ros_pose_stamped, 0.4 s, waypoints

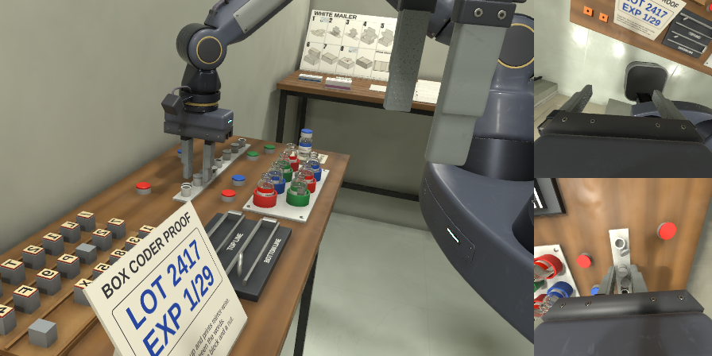R 555 -175 29, 0 0 -100, 97 -24 0, 27. L 329 292 282, 0 0 -100, 0 -100 0, 110. Camera 425 597 353, 0 -92 -38, -100 -4 9
right_pose: {position: {x: 0.5550, y: -0.1750, z: 0.0286}, orientation: {x: 0.787, y: 0.617, z: 0.000, w: 0.001}}
right_gripper: {position: 0.0266}
left_pose: {position: {x: 0.3286, y: 0.2921, z: 0.2823}, orientation: {x: -1.000, y: 0.000, z: 0.001, w: 0.000}}
left_gripper: {position: 0.1100}

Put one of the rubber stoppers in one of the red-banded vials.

right_pose: {position: {x: 0.5546, y: -0.1750, z: 0.0290}, orientation: {x: 0.787, y: 0.617, z: -0.001, w: 0.000}}
right_gripper: {position: 0.0236}
left_pose: {position: {x: 0.3285, y: 0.2921, z: 0.2823}, orientation: {x: -1.000, y: 0.000, z: 0.000, w: 0.000}}
